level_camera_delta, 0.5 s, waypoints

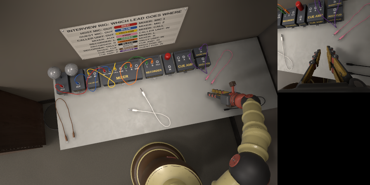R 440 1158 240, -30 89 35, 94 21 26, 24. Base. Camera 1294, -1 98 21, 100 1 0

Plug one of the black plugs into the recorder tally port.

R588524463466502479500 B500500500
